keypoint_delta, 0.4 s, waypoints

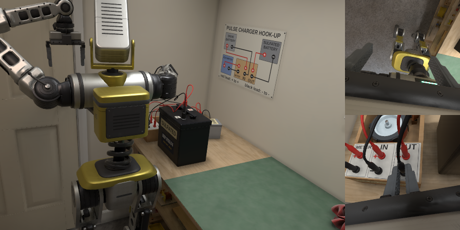R -101 639 1534, 58 64 50, 65 0 -76, 12. L -404 237 1128, 0 100 0, 89 0 45, 110. Base. Camera 754, 3 35 93, 100 -7 0

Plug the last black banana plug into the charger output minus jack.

R500516501507501489492501506 L500500501 B499500500
